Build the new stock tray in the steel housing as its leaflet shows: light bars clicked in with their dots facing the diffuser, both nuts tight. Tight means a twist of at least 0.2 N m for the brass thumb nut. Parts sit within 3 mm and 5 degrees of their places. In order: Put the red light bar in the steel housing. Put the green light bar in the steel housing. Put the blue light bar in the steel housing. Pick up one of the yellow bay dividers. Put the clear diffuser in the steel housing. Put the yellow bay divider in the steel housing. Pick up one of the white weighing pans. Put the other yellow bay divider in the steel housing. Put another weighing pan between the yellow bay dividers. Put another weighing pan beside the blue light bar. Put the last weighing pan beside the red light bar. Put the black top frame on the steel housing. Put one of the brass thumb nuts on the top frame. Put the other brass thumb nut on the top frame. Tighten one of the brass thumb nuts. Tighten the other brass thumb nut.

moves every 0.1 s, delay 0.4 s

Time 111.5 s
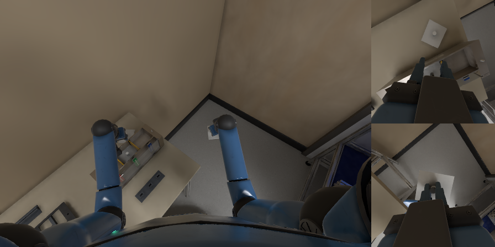C556 R546694368501591542591482537015e556653265 L422693354495594533598499518042e446651259

L492511513503518500500
L492512514503518500500
L492512514504519500500
L493513512503519500500
L493513511503517500500
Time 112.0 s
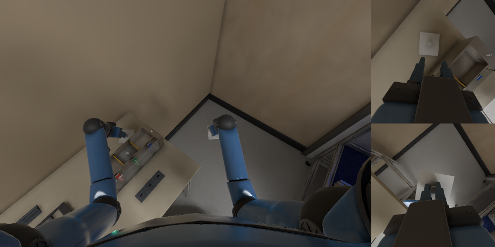C556 R546694368501591542591482537015e556653265 L418698362509592538598498483042e441649266

L495515509502512500500
L496517505501507500500
L498512502
L500506501
L500502500
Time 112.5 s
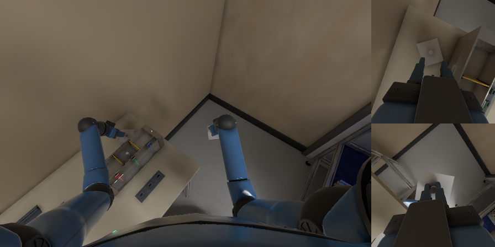C556 R546694368501591542591482537015e557653265 L414706369521590538588499452042e435645274

hold
hold
hold
hold
L503515508501500500500
L506529515
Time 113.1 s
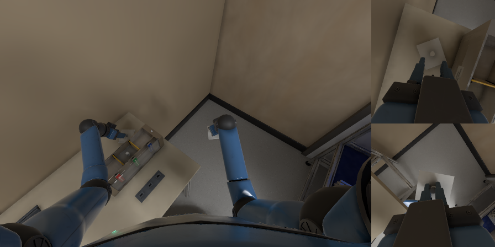C556 R546694368501591542591482537015e556653265 L413710370522590538587500450042e434644276

L506527513
L504518509
L503514507
L503512506
L502507503
L501502500
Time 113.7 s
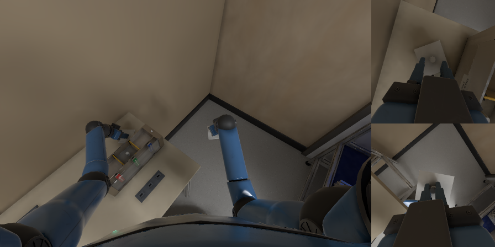C556 R546694368501591542591482537015e556653265 L415720375523589539587500450042e432639284

hold
L500500500500500501460
L500499500500500500460
L500499500500500500460
hold
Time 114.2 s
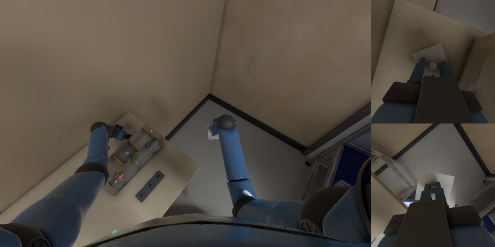C556 R546694368501591542591482537015e556653265 L416724377522589539587500450042e431637288

L500500499500500500465
hold
hold
hold
hold
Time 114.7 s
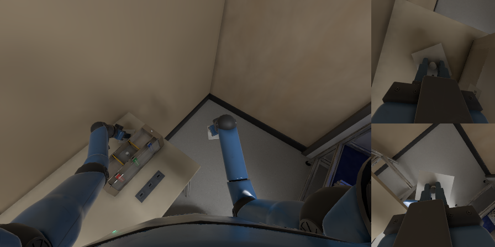C556 R546694368501591542591482537015e556653265 L416724377522590539587500450016e431637287

hold
L500490500
L500479500
L501472500499502500500
L502468499498504501500
L503459497497508502500
L504451496496512502500
